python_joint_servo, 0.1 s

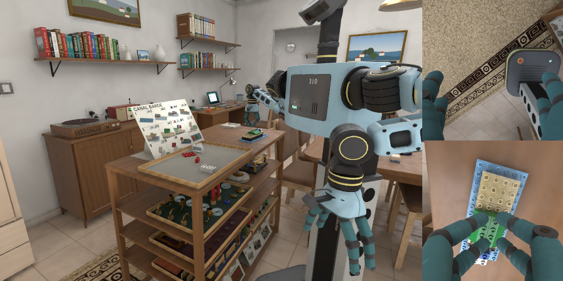R joints -47 27 94 96 -130 115 154, -24 -669 101, -1 -1 -100, 74 -67 0, 8, tips 18 -12 131, 19 12 131, -19 12 131, -19 -12 131. L joints 71 101 -92 137 -102 74 -52, 282 344 69, 0 0 -100, 0 -100 0, 112, tips 19 66 131, 19 -66 131, -19 -66 131, -19 66 131. Torso joints 738. Base. Camera 655 675 421, -28 -92 -27, -96 29 -2
right.servo_j([-0.818, 0.473, 1.645, 1.678, -2.277, 1.999, 2.688])
right.gripper.move(0.008)
right.move_thumb(0.018, -0.012, 0.131)
right.move_index(0.019, 0.012, 0.131)
right.move_middle(-0.019, 0.012, 0.131)
right.move_ring(-0.019, -0.012, 0.131)
left.servo_j([1.233, 1.761, -1.598, 2.394, -1.786, 1.285, -0.908])
left.gripper.move(0.112)
left.move_thumb(0.019, 0.066, 0.131)
left.move_index(0.019, -0.066, 0.131)
left.move_middle(-0.019, -0.066, 0.131)
left.move_ring(-0.019, 0.066, 0.131)
torso.move(0.738)
base.move(0.000, 0.000, 0.000)

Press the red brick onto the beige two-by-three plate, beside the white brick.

right.servo_j([-0.800, 0.447, 1.554, 1.852, -2.216, 2.037, 2.680])
right.gripper.move(0.016)
right.move_thumb(0.018, -0.015, 0.131)
right.move_index(0.019, 0.016, 0.131)
right.move_middle(-0.019, 0.017, 0.131)
right.move_ring(-0.019, -0.017, 0.131)
